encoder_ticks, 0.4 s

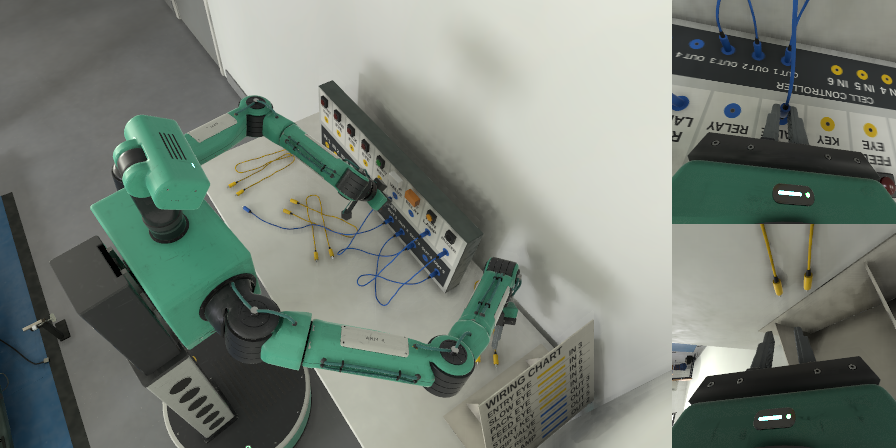R joints 77 50 -97 66 72 -108 154, 584 -554 906, -47 -43 -77, 67 -74 0, 30. L joints 81 14 -93 96 41 -77 80, 662 -58 993, 63 -8 -77, 14 99 1, 12. Torso joints 687. Base. Camera -26 -627 2127, 37 43 -82, 77 -64 0
2929,2618,949,2798,2868,821,3802,30,2970,2202,992,3136,2518,1167,2964,12,687,0,0,2048

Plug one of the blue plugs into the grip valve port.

2929,2618,949,2798,2868,821,3802,30,2970,2200,994,3125,2520,1172,2957,0,687,0,0,2048
